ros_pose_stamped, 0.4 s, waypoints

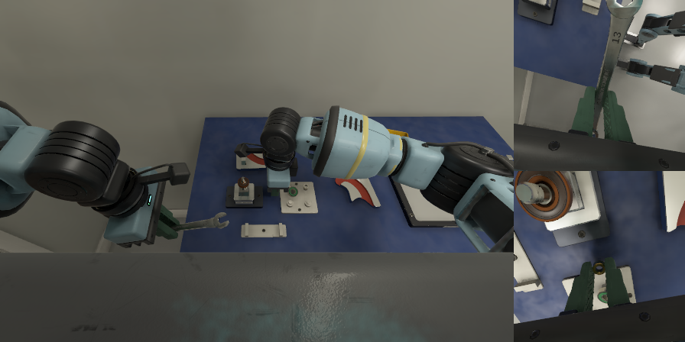R 434 -48 31, 0 0 -100, 100 -1 0, 15. L 278 160 143, 1 -21 -98, -100 -7 0, 12. Base. Head 0 54. Camera 115 0 551, 59 0 -81, 0 -100 0
right_pose: {position: {x: 0.4337, y: -0.0476, z: 0.0312}, orientation: {x: 0.709, y: 0.705, z: 0.000, w: 0.001}}
right_gripper: {position: 0.0149}
left_pose: {position: {x: 0.2780, y: 0.1601, z: 0.1432}, orientation: {x: 0.727, y: -0.679, z: 0.076, w: 0.070}}
left_gripper: {position: 0.0123}
base: {forward: 0.0000, left: 0.0000, turn_left: 0.000}
head: {pan: 0.000, tilt: 0.944}

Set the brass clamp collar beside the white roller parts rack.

right_pose: {position: {x: 0.4317, y: -0.0476, z: 0.0232}, orientation: {x: 0.706, y: 0.708, z: 0.000, w: 0.001}}
right_gripper: {position: 0.0115}
left_pose: {position: {x: 0.2783, y: 0.1602, z: 0.1435}, orientation: {x: 0.727, y: -0.679, z: 0.074, w: 0.071}}
left_gripper: {position: 0.0000}
base: {forward: 0.0001, left: 0.0000, turn_left: 0.000}
head: {pan: 0.000, tilt: 0.943}
